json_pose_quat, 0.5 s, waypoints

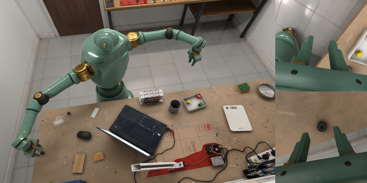R 258 -782 832, 0 1 -100, 72 -70 -1, 46. L 553 483 980, 0 0 -100, 95 -30 0, 31. Base. Camera 917 -484 2036, -38 37 -85, 69 72 0
{"right": {"position": [0.258, -0.782, 0.832], "rotation": [0.004, -0.921, -0.389, -0.003], "gripper": 0.046}, "left": {"position": [0.553, 0.483, 0.980], "rotation": [0.000, -0.805, -0.593, 0.001], "gripper": 0.031}, "base": [0.000, 0.000, 0.000]}

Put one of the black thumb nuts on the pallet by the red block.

{"right": {"position": [0.252, -0.788, 0.778], "rotation": [0.000, -0.923, -0.385, 0.000]}, "base": [0.000, 0.000, 0.001]}
